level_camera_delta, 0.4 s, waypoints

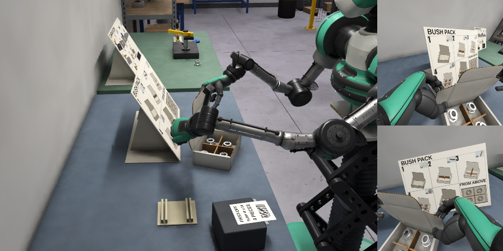R 69 582 1261, -19 71 -68, -94 6 32, 28, tips 15 25 124, 24 68 125, 6 69 125, -10 41 66, -22 39 59. L 2 583 1055, 27 71 65, 95 -6 -32, 28, tips 15 -26 124, 23 -68 125, 6 -69 125, -10 -40 65, -22 -39 59. Base. Camera 717, 0 47 89, 100 1 0

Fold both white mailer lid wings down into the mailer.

R500500499500500499497t500503500i500499500m500497500r500500500l500500500 L500500500500500499495t500498500i500502500m500503500r500500501l499500500 B500500500
